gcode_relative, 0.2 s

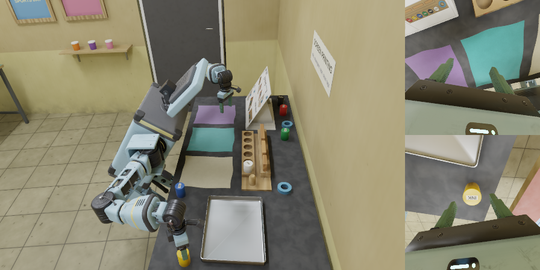R 287 -640 102, 0 0 -100, 41 -91 0, 75. L 414 294 181, 0 0 -100, -50 -87 0, 84. Base. Camera 530 -1290 1112, -14 80 -58, 99 12 -9

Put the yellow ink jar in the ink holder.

T1 G91 G1 X0.0 Y0.9 Z-4.1
